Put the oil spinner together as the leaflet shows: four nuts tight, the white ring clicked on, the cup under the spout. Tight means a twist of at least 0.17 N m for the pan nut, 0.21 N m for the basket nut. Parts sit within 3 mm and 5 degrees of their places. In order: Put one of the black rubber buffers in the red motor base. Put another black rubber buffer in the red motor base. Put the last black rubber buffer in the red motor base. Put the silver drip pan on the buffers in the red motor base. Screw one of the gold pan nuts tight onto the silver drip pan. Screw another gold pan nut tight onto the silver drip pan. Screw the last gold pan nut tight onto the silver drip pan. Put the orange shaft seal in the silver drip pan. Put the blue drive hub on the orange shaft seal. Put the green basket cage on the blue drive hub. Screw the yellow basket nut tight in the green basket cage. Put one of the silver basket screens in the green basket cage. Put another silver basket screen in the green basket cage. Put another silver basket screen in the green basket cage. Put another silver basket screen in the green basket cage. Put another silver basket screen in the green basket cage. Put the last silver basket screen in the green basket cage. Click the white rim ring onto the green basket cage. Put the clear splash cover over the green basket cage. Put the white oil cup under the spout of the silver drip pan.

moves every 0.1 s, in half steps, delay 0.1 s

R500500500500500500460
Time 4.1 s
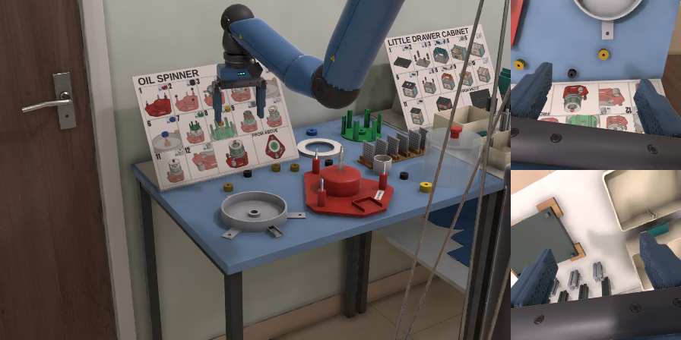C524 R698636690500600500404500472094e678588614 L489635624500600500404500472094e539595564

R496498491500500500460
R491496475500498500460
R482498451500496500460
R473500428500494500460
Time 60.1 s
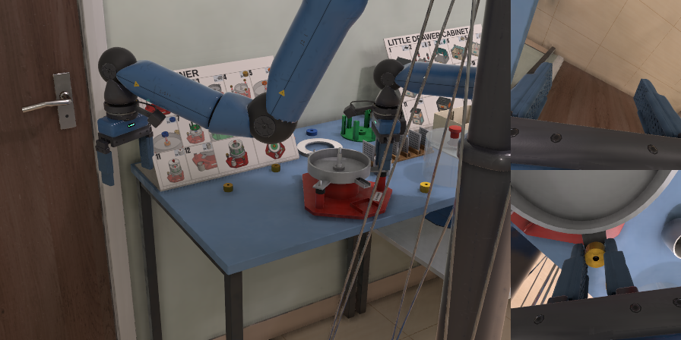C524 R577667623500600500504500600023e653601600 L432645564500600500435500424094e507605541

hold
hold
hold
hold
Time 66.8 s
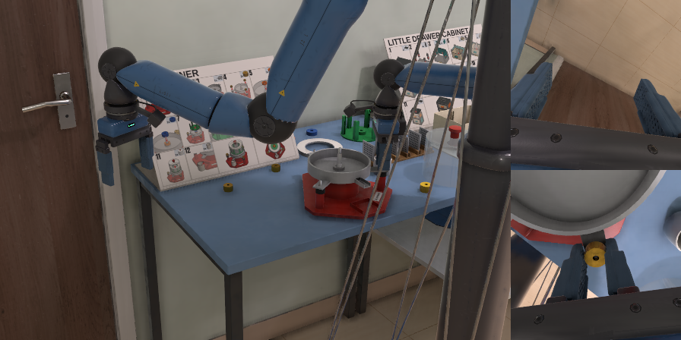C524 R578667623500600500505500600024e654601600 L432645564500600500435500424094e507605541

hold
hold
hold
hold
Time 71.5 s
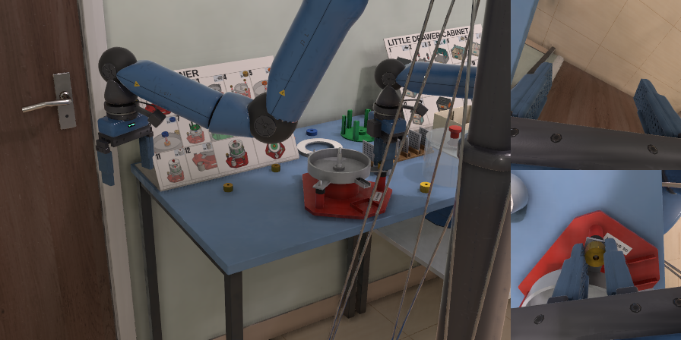C524 R578667623500600500531500405023e654600599 L432645564500600500435500424094e507605541

R498500502502612500500
R498500502502614500500
R498500502502614500500
R500500502502612500500
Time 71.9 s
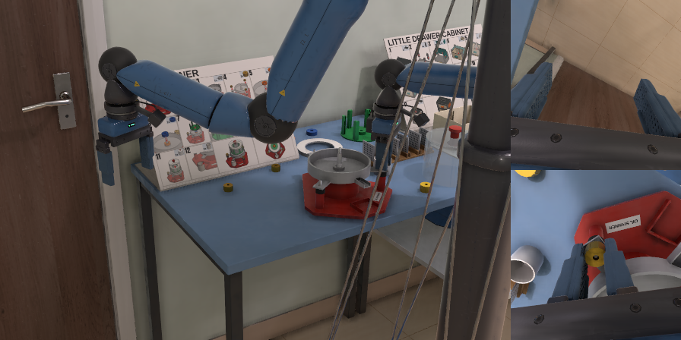C524 R578667623500600500448500415023e654601600 L433644564500600500435500424094e507605541

R500500502502612500500
R500500502502614500500
R500500502502614500500
R500500502500612500500
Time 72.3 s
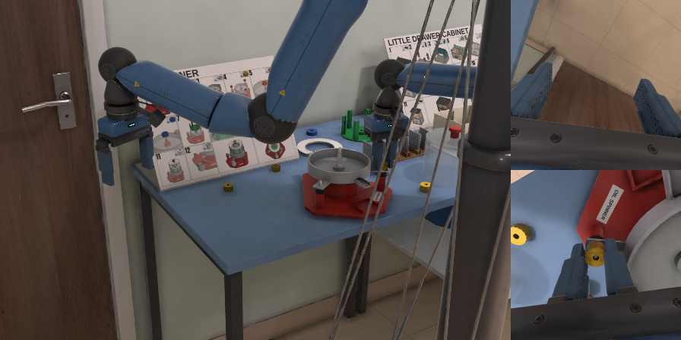C524 R578667623500600500400500494023e654601600 L432645564500600500435500424094e507605541

R500500502500612500500
R500500502502614500500
R500500502500614500500
R500500502500612500500
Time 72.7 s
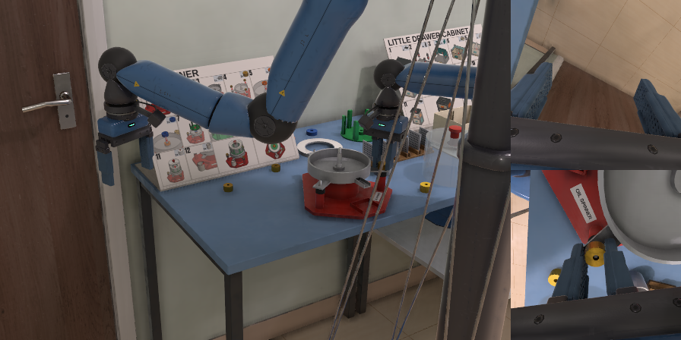C524 R578667623500600500423500564023e654601600 L432645564500600500435500424094e507605541

R502500502500612500500
R502500502500606500514
R502500502500566500507
hold
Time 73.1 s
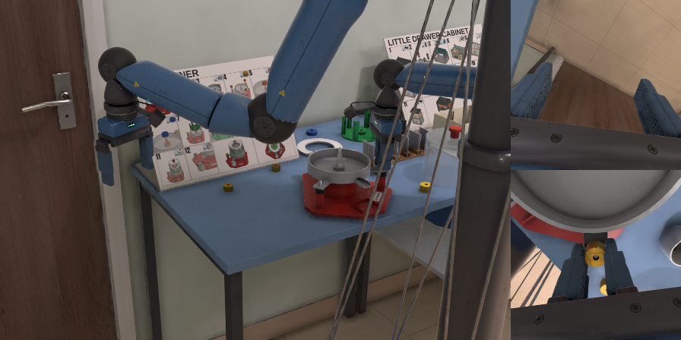C524 R578667623500600500496500600023e654601600 L432645564500600500435500424094e507605541

hold
hold
hold
hold
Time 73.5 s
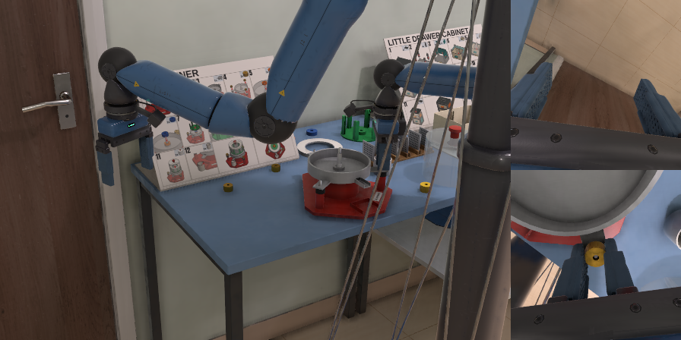C524 R578667623500600500506500600023e654601600 L432645564500600500435500424094e507605541

hold
hold
hold
hold
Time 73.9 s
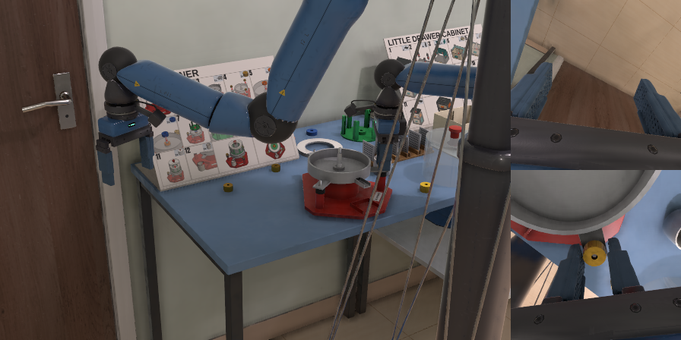C524 R578667623500600500506500600030e654601600 L432645564500600500435500424094e507605541

R500500500500454500500
R500500500500406500500
R500500500500388500500
R500498500500388500500
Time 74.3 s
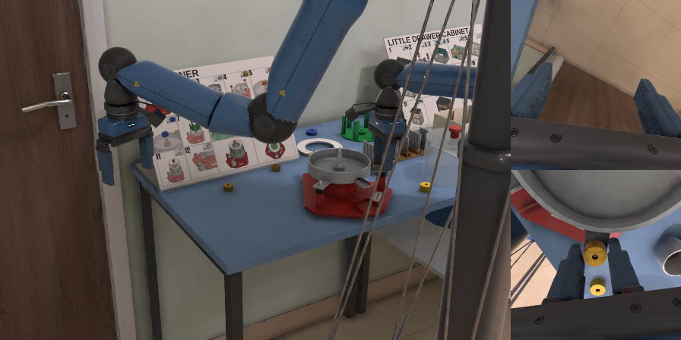C524 R578667623500600500451500587030e654601600 L432645564500600500435500424094e507605541

R500498500500388500500
R500500500500388500500
R500500500500388500500
R500500500500388500500
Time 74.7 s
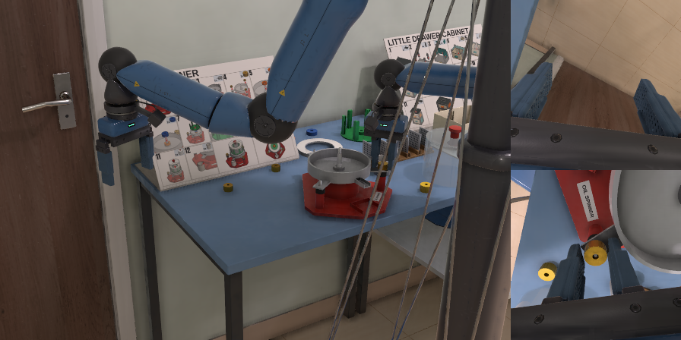C524 R578667623500600500405500531030e654601600 L432645564500600500435500424094e507605541

R500498500500388500500
R500498500500388500500
R500500500500386500500
R500500500500388500500
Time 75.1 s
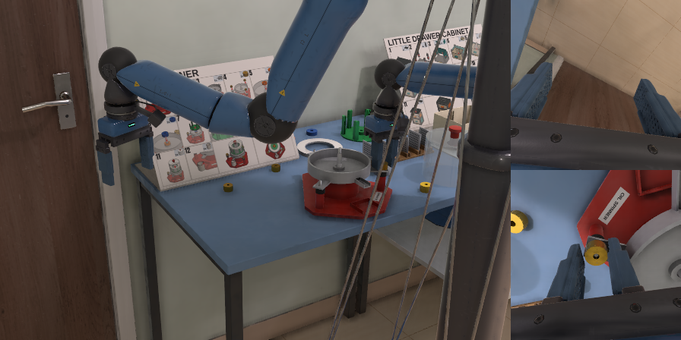C524 R578667623500600500414500449030e654601600 L432645564500600500435500424094e507605541

R500500500500388500500
R500498500500388500500
R500498500500388500500
R500500500500388500500
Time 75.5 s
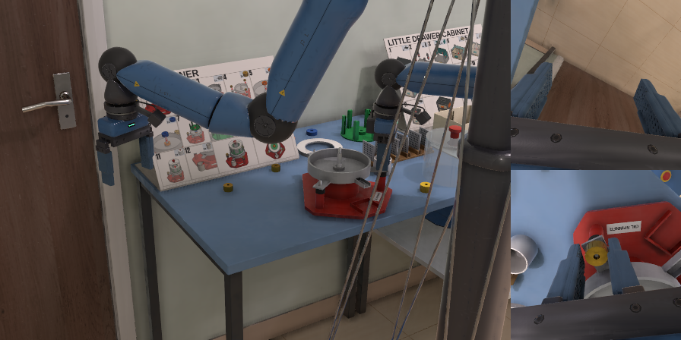C524 R578667623500600500482500402030e654600600 L432645564500600500435500424094e507605541

R500500500500386500500
R500500500500388500500
R500500500500388500500
R500500500500388500500
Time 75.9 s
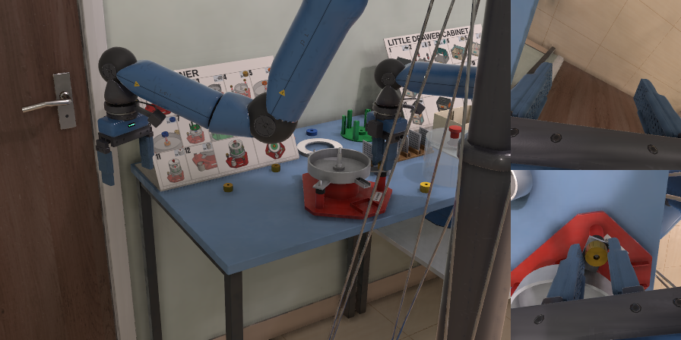C524 R578667623500600499563500422030e654601599 L432645564500600500435500424094e507605541

R500498500500388500500
R500498500500388500500
R500500500500388500500
R502500500500396502471
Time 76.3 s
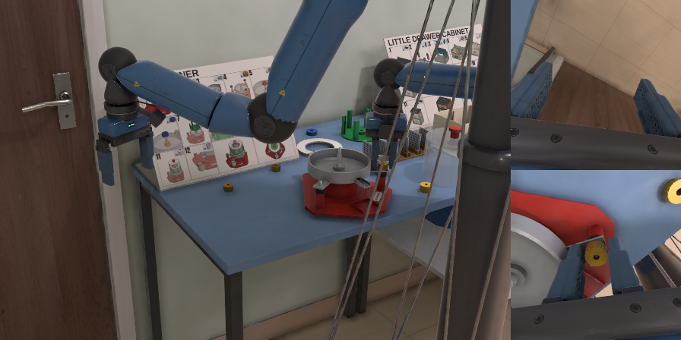C524 R578667623500600499600500496030e653601599 L432645564500600500435500424094e507605541

R502500500500434502500
hold
hold
hold
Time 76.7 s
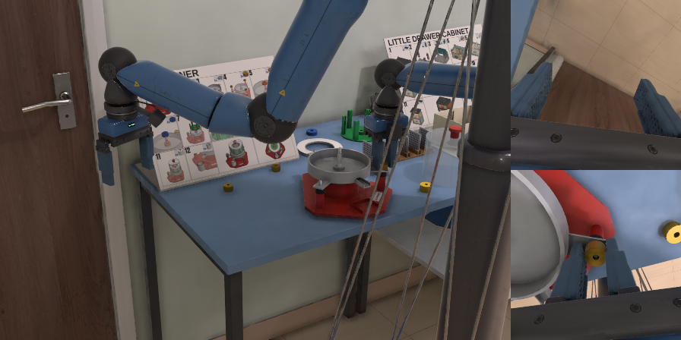C524 R578667623500600499594501535024e654601599 L432645564500600500435500424094e507605541

hold
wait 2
R500498500500548498500
R500498500500594498500
R500498500500610500500
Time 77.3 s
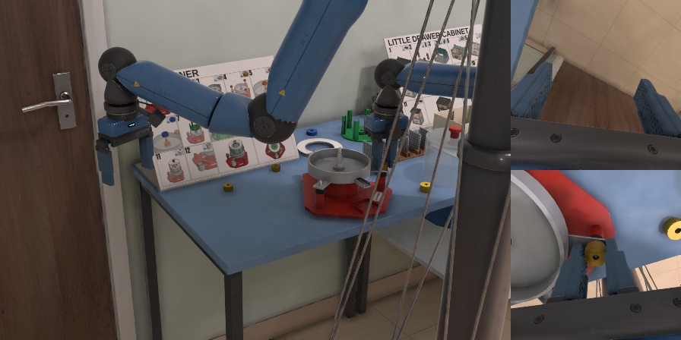C524 R578667623500600499598500521024e654601599 L432645564500600500435500424094e507605541

R500500500500612500500
R500500500500614500500
R500500500500614500500
R500500500500612500500
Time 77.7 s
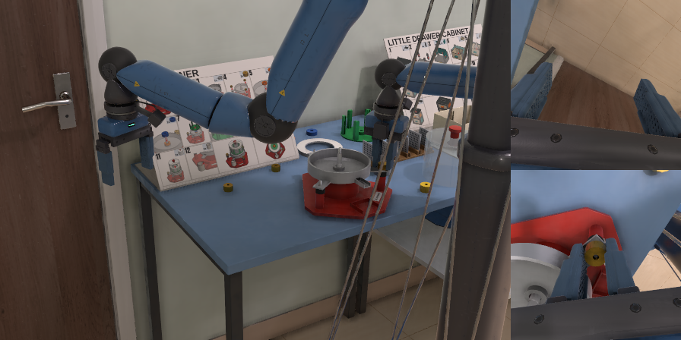C524 R578667623499600500573500432024e654600599 L432645564500600500435500424094e507605541

R500500500500612500500
R500500500500614500500
R500500502500614500500
R500500502500614500500
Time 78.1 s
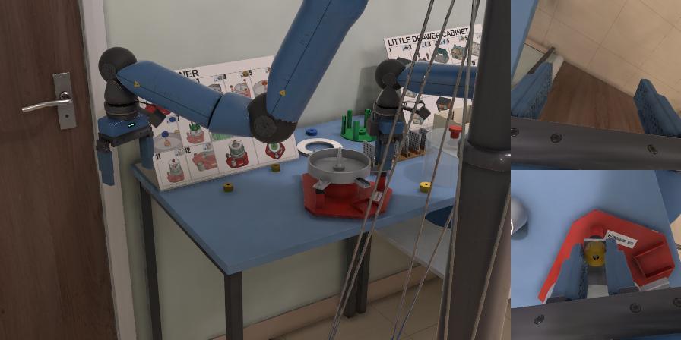C524 R578667623499600500507500400024e654600600 L432645564500600500435500424094e507605541

R500500502500614500500
R500500502500612500500
R500500502500614500500
R500500502500614500500
